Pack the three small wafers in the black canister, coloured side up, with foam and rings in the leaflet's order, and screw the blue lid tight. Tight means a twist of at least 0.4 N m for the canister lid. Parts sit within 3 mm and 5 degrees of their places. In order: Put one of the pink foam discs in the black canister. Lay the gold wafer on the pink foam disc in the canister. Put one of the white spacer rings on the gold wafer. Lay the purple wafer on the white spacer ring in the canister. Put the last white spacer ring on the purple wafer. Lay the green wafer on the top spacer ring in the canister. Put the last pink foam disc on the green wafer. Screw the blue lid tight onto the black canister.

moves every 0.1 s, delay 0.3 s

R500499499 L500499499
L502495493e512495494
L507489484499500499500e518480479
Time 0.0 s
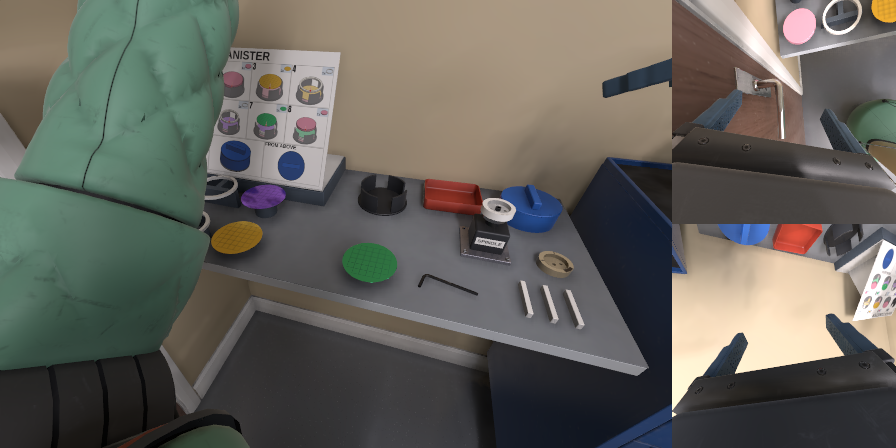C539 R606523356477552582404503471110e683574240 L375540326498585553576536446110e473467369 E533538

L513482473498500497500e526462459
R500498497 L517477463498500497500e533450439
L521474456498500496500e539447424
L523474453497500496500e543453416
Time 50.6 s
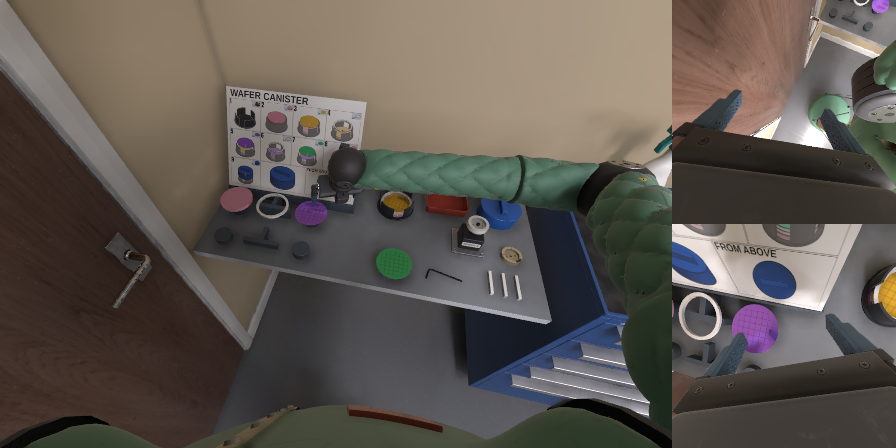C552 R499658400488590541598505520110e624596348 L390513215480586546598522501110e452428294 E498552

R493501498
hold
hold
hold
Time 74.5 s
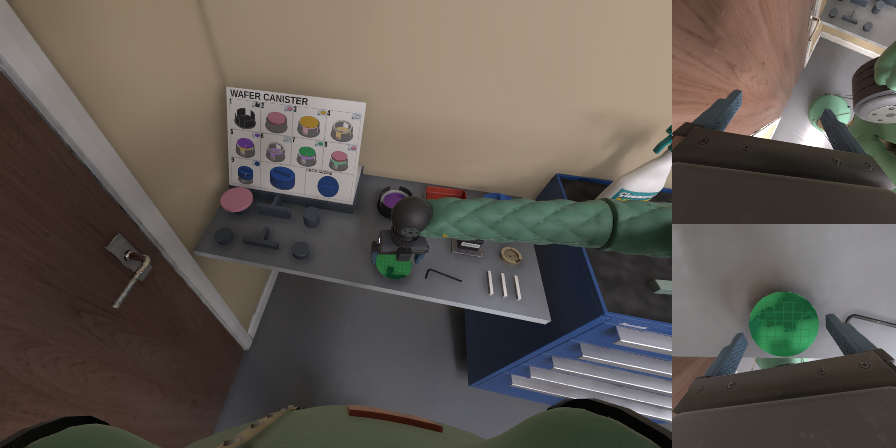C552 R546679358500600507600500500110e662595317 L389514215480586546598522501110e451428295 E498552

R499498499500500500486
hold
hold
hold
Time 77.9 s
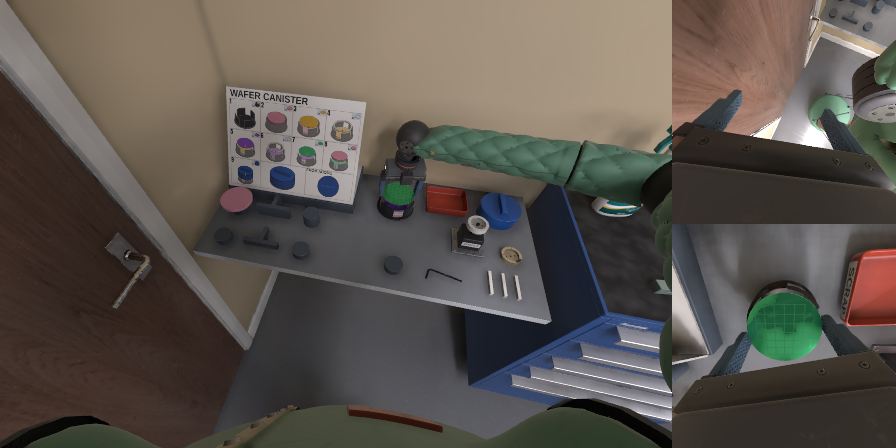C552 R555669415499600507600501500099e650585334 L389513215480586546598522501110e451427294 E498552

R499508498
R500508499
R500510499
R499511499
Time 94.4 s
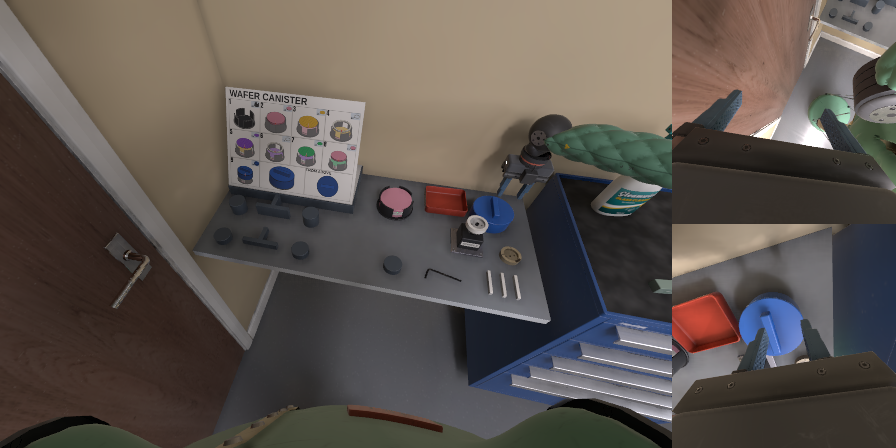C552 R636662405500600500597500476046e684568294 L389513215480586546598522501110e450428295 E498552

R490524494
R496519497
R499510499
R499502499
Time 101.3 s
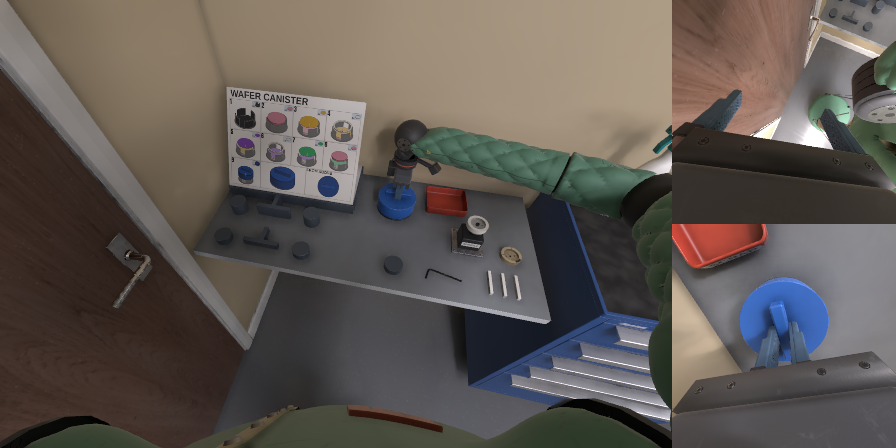C552 R555671415500600500459500409015e648595333 L389514215480586546598522501110e451428295 E498552

R499504499500552500500e495512498
R499504499500551500500e495513498
R499504499500544500500
R499503499500535500500
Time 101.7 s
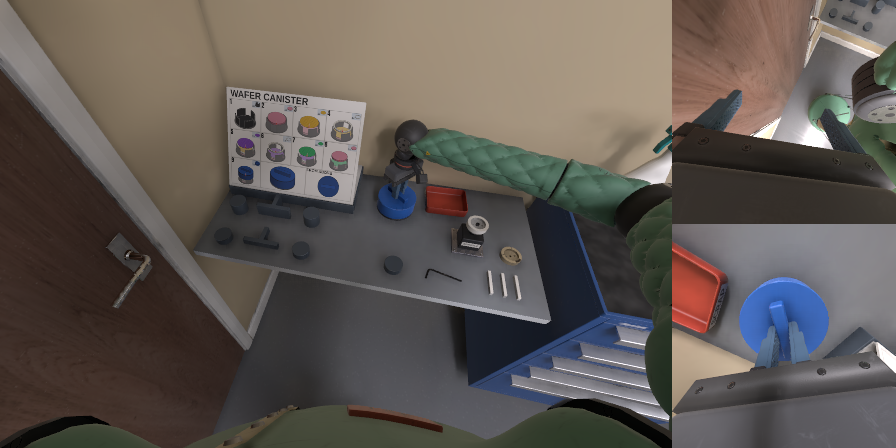C552 R555671415500600500408500460015e647599331 L389514215480586546598522501110e451428295 E498552

R499501498500520500500
R499499498500508500540
R499499499500502500540
R499499498500500500540
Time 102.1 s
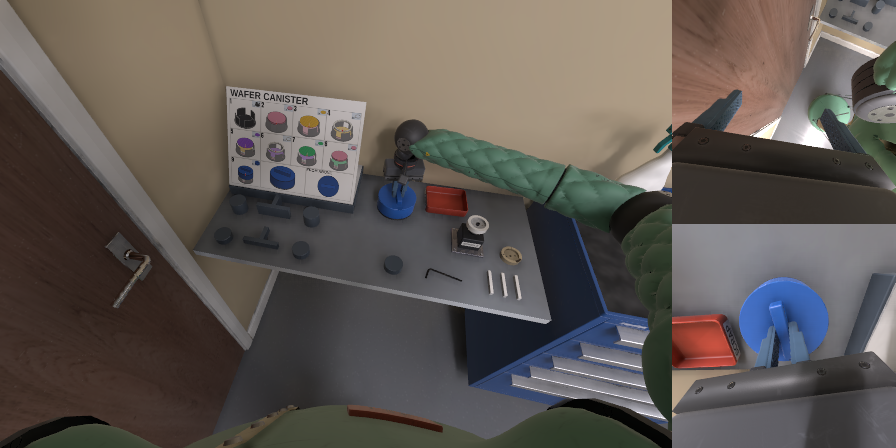C552 R555671415500600500400500507015e647602330 L389513215480586546598522501110e452428295 E498552

R499498498500500500540
R500497498500500500540
R499498499500500500529
R499498499
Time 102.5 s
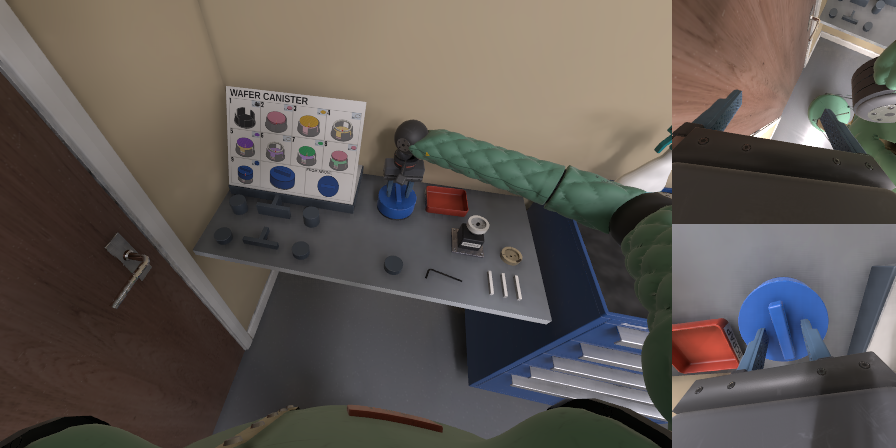C552 R555671415500600500400500509065e647602329 L389513215480586546598522501110e451427294 E498552

hold
R499498499500498500500
R499498499500487500500
R499497499500474500500
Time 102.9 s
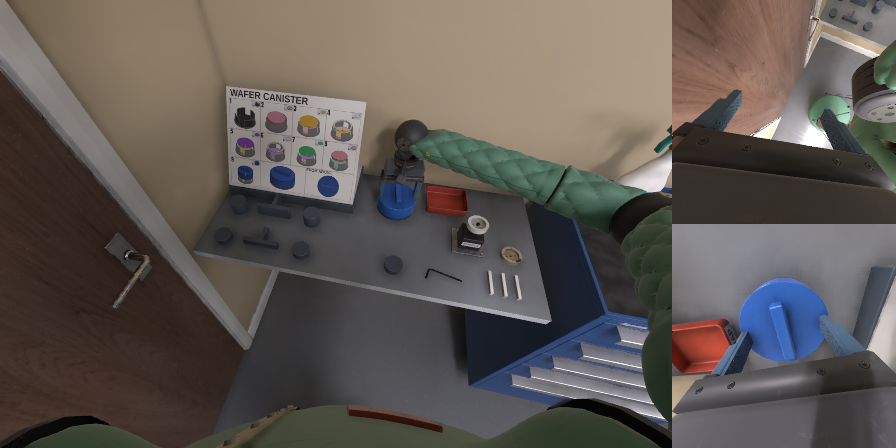C552 R555670415500600500400500509094e647602329 L389513215480586546598522501110e451427294 E498552

R499496499501461500500
R499497499501452500500
R499498499500447500500
R499498499500447500500
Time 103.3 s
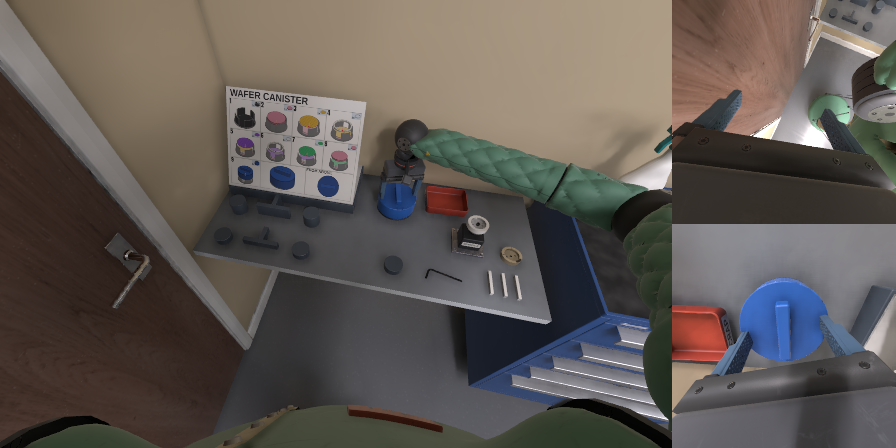C552 R555670415500600500403500476094e647599330 L389513215480586546598522501110e451427294 E498552

R499498499500447500500
R499498499500447500500
R499498499500446500500
R499499498500446500500e498488507
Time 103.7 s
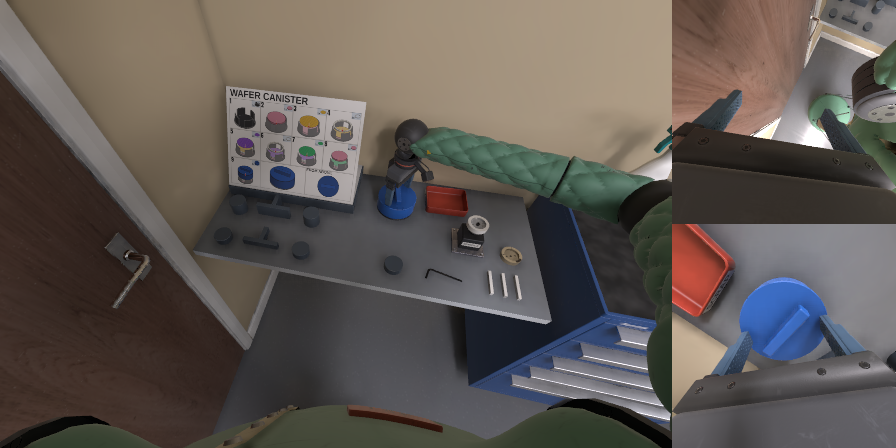C552 R555670415500600500446500416094e648595331 L389513215480586546598522501110e451427294 E498552

R499498499500447500500
R499498499500447500500
R499498499500446500500
R499498499500447500500
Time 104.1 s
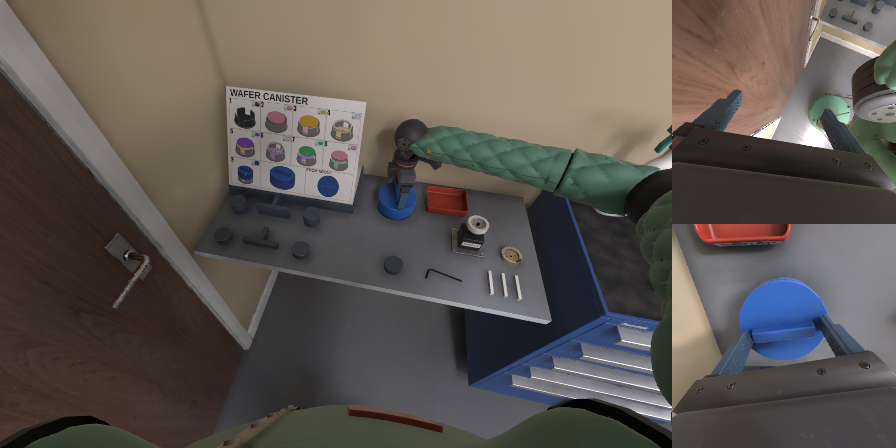C552 R555670415500600500519500402094e648590333 L389513215480586546598522501110e451427294 E498552

R500498499500447500500
R500498499500448500500
R499499499500455500500
R499500499500466500500
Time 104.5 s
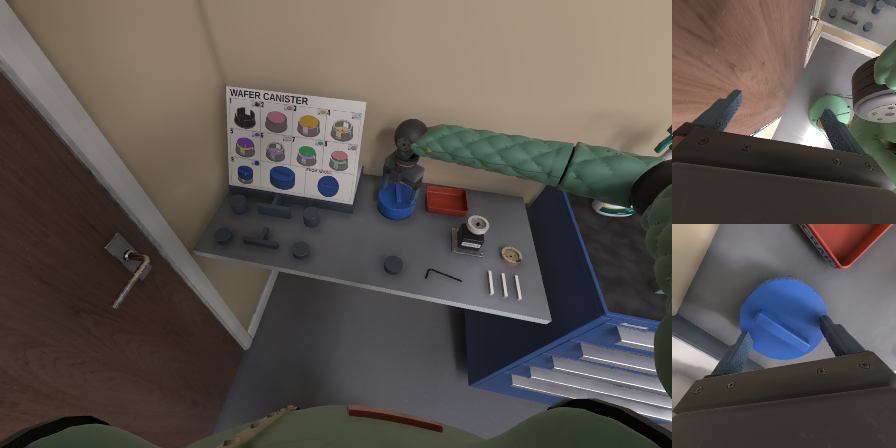C552 R555670415500600500582500443094e648586335 L389513215480586546598522501110e451427294 E498552

R499500499500480500500
hold
hold
hold
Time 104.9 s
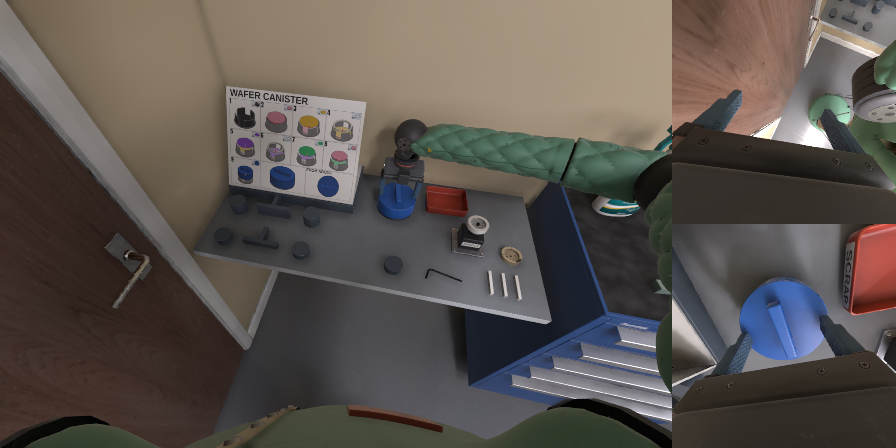C552 R555670415500600500600500490094e648584336 L389513215480586546598522501110e451427294 E498552

R499499499500500500460
R499498499500500500460
R499498499500500500460
hold
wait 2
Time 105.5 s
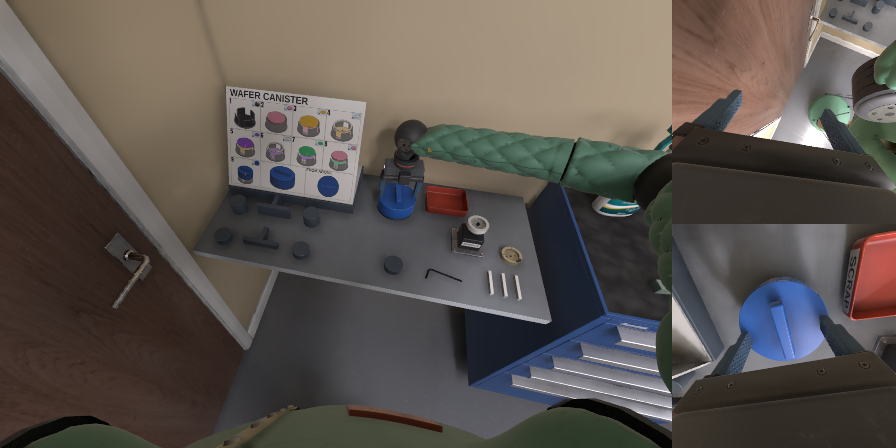C552 R555670415500600500600500491094e648584336 L389513215480586546598522501110e451427294 E498552

R499499499500500500460
R499499499500500500460
R499498499500500500460
R499498499501500500460
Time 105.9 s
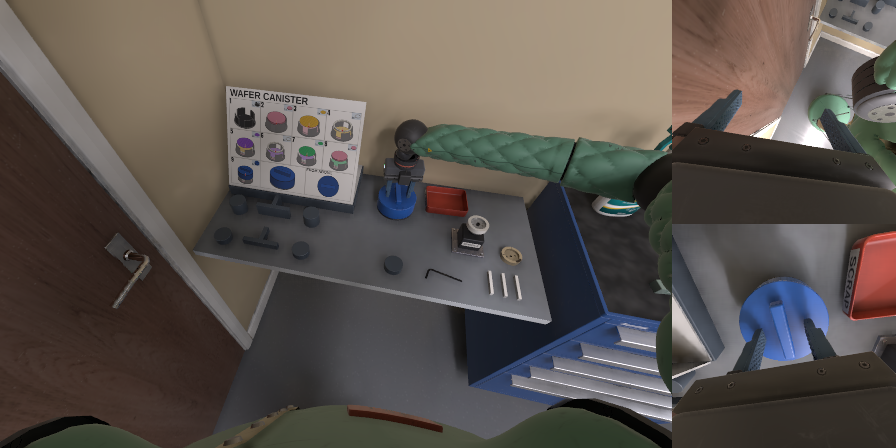C552 R555671415500600500600500491054e648584336 L389513215480586546598522501110e451427294 E498552

hold
hold
hold
hold
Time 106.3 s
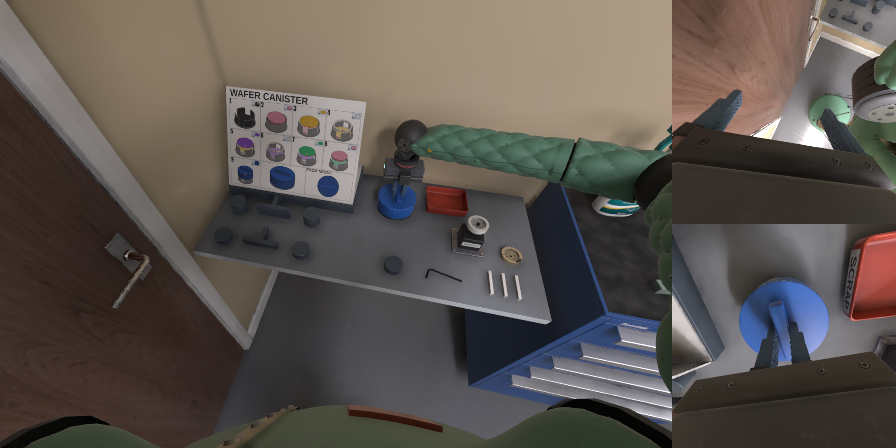C552 R555671415500600500600500491016e649584335 L389513215480586546598522501110e451427294 E498552

R499499499500513500500
R499500499500528500500
R499501498500542500500
R499501498500550500500e496509500
R499502498500554500500
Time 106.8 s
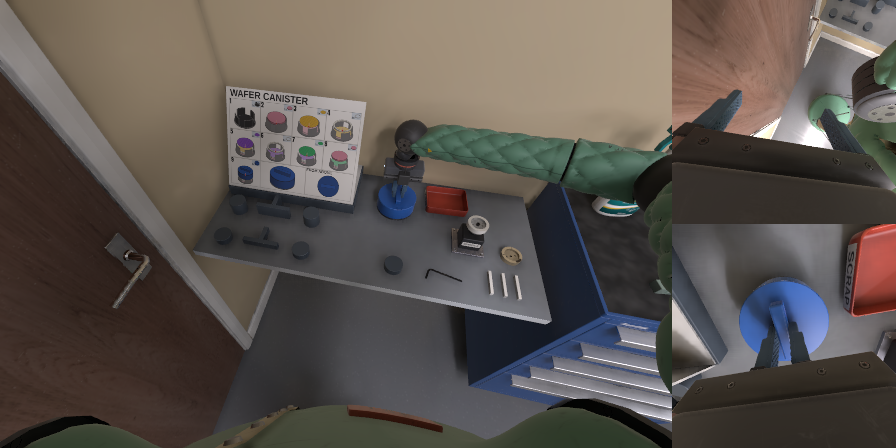C552 R555671415500600500596500473015e648585335 L389513215480586546598522501110e451427294 E498552

R499503499500555500500
R499503498500556500500
R500504498500556500500
R500505498499556500500
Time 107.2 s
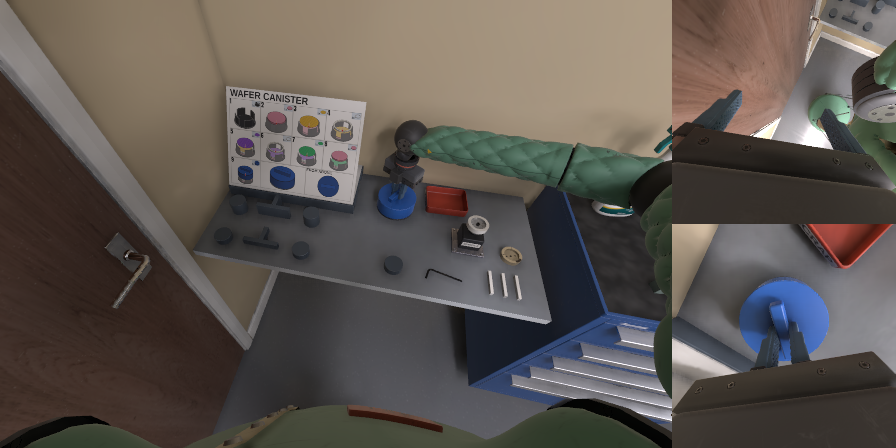C552 R555671415500600500554500416015e648589334 L389513215480586546598522501110e451427294 E498552

R499505498500556500500
R499506498500556500500
R499507498500555500500
R499507498500556500500e494514498
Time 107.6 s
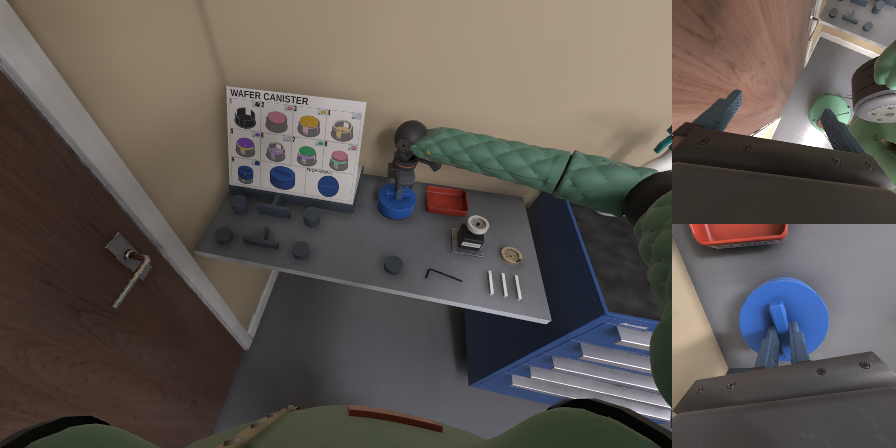C552 R555671415500600500477500403015e648594333 L389513215480586546598522501110e452428295 E498552

R499508498500553500500
R499509498500546500500
R499509498500537500500
R500510498500529500500
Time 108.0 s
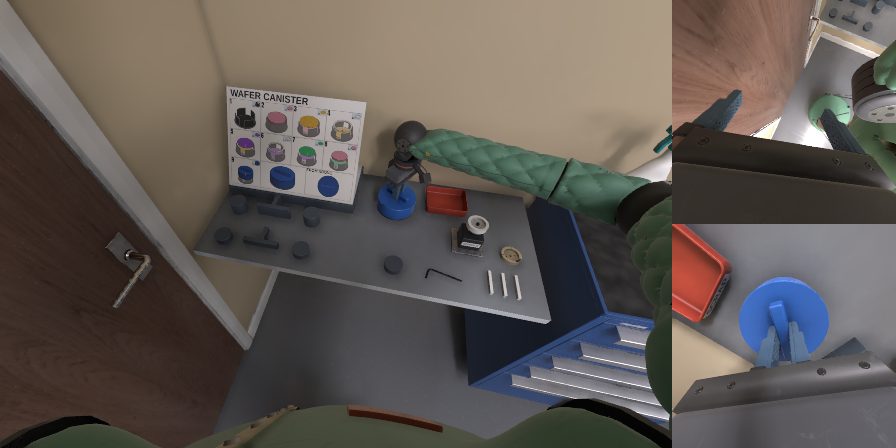C552 R555671416500600500415500447015e647598331 L389513215480586546598522501110e451428295 E498552

R500511498500524500500
R500510498499520500500
R499510498499516500500
R499510498500510500500
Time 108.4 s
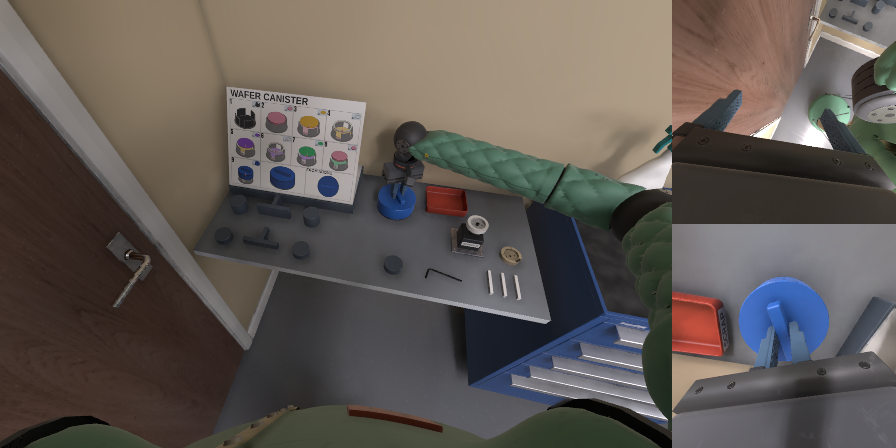C552 R555672416500600501401500485017e647601331 L389514216480586546598522501110e452428296 E498552

hold
hold
R499504498500501500515
R499499498500499500523
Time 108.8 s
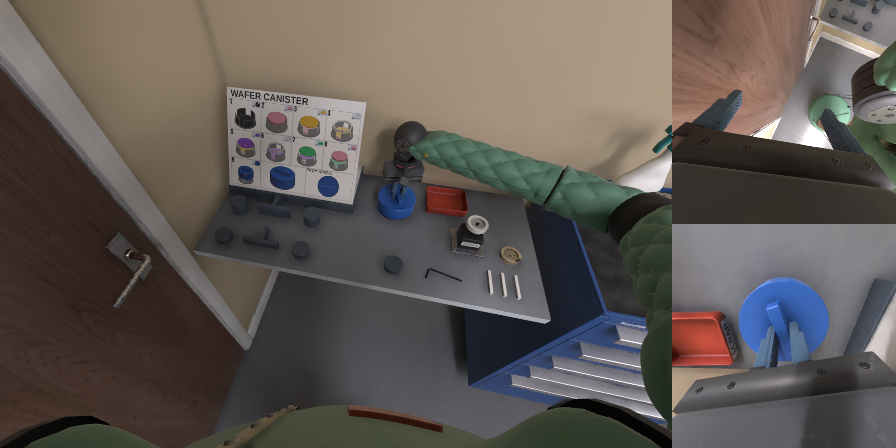C552 R555672416500600500400500497017e646602330 L389514216480586546598522501110e452428296 E498552

R499498498500499500500
hold
R499497498500500500500
R499496498
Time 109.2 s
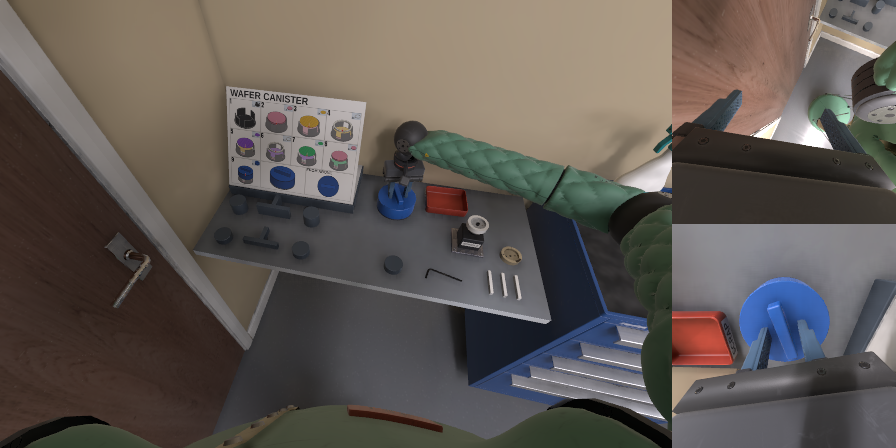C552 R555671415500600500400500496039e646602329 L389513216480586546598522501110e451428295 E498552

R499486499
R499475498501500500540
R500463494505500500540
R501458487509500501540
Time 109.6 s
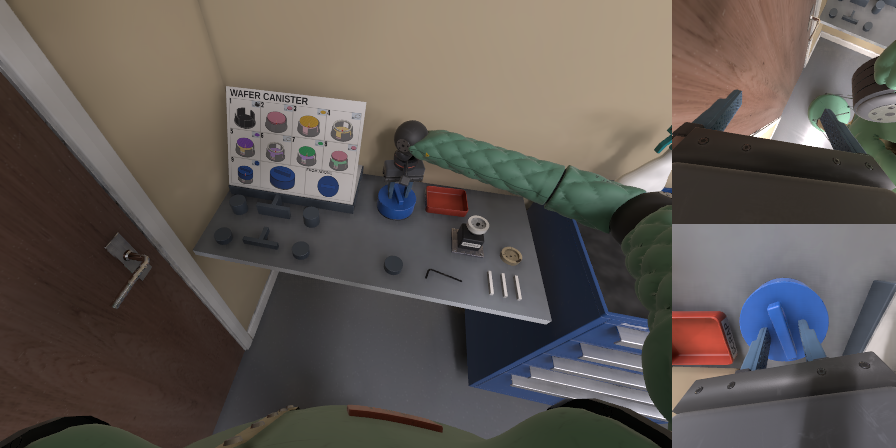C552 R555670415500600500400500496040e647601329 L389513215480586546598522501110e451427294 E498552

R501460479514500501540
R501467474517500501532
R501472472518500501500
R501474474518500502500
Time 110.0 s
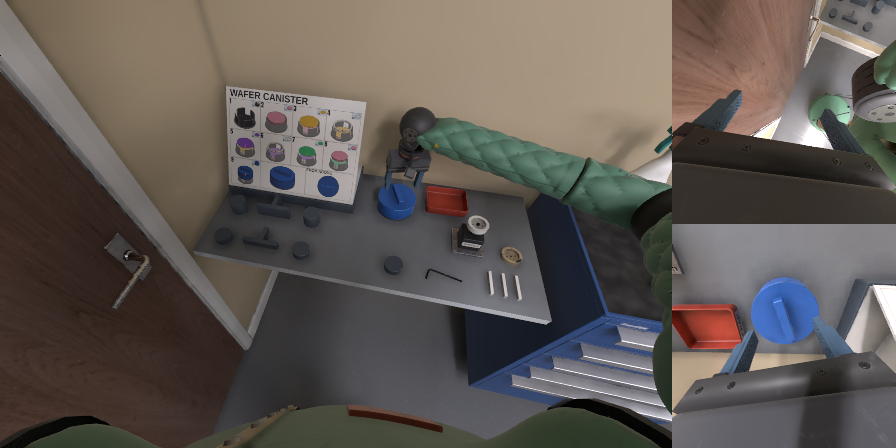C552 R555654410499599512400500496096e654596325 L389513215480586546598522501110e451427294 E498552

R501474475518500502500
R501476476516500501500e520493479
R500481481513500501500e514493485
R499486486509500501500
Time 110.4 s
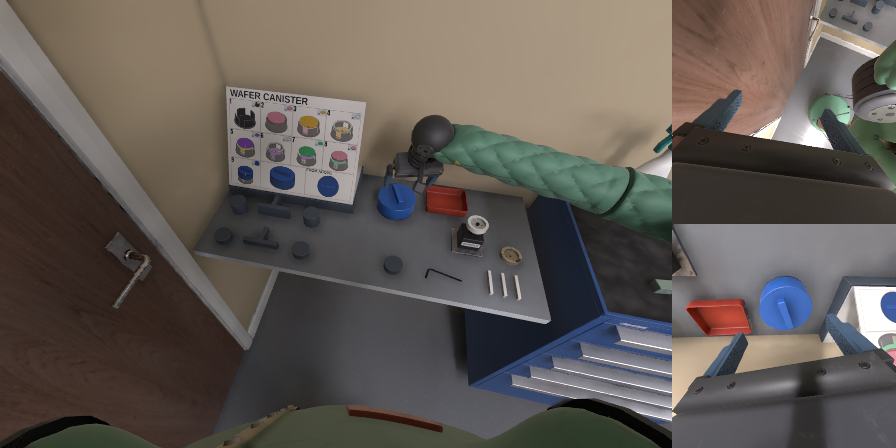C552 R556643400497593537400499496110e665593315 L389513215480586546598522501110e451428295 E498552

R499492492
R499497497501500500500
hold
R499499499
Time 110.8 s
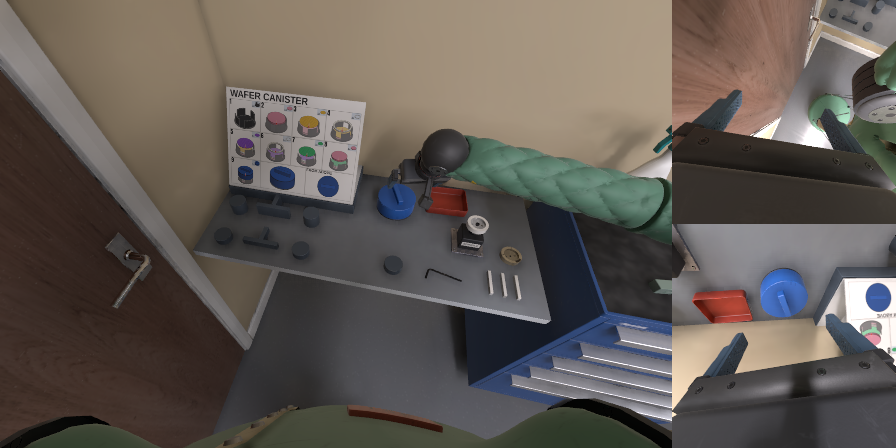C552 R556638394496587550400498496110e670590310 L389513215480586546598522501110e451428295 E498552

hold
hold
hold
hold
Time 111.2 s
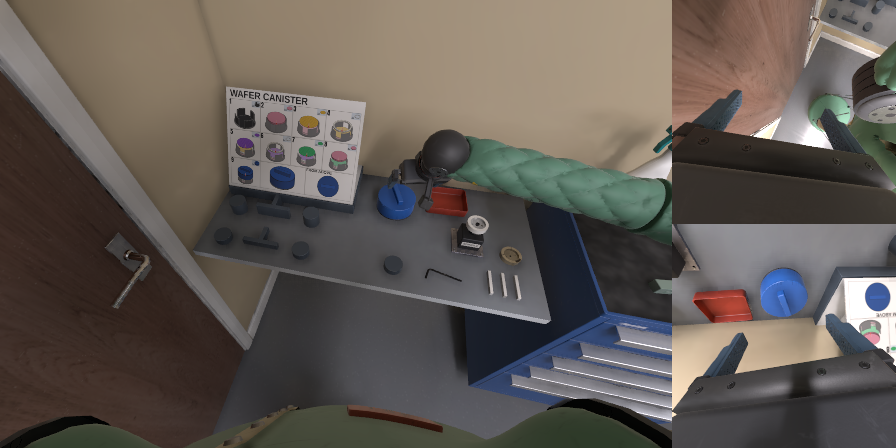C552 R556638394497587550400498496110e670590309 L389513215480586546598522501110e451428295 E498552

hold
hold
hold
hold
hold
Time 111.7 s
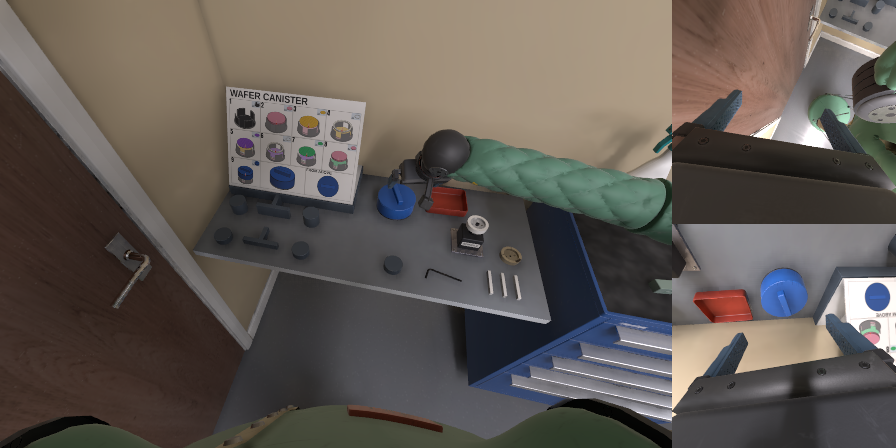C552 R556638394497587550400498496110e670590310 L389513215480586546598522501110e451428295 E498552

hold
hold
hold
hold
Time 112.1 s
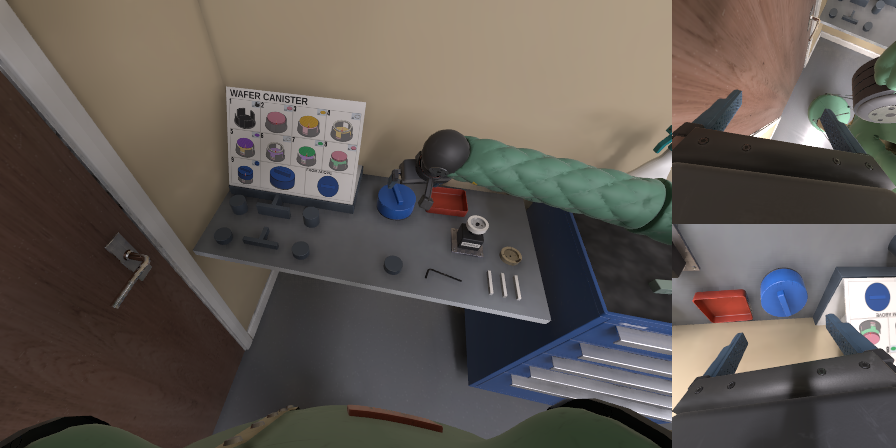C552 R556638394497587550400498496110e670590309 L389513215480586546598522501110e451428295 E498552

hold
hold
hold
hold
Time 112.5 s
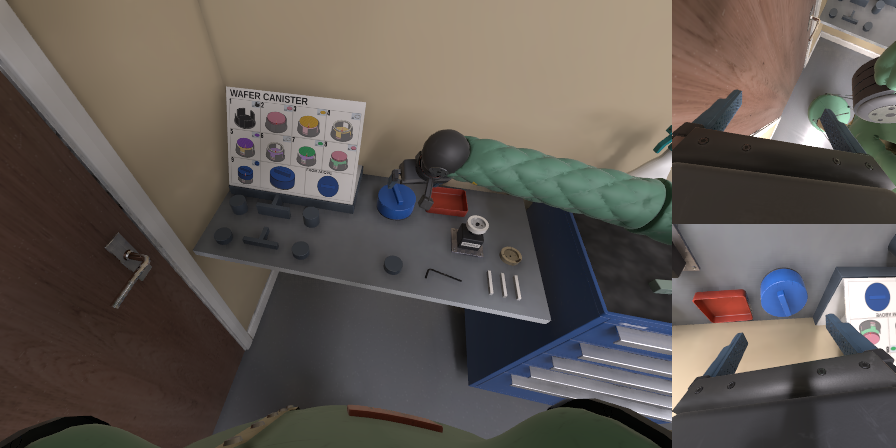C552 R556638394497587550400498496110e670590309 L389513215480586546598522501110e451428295 E498552

done
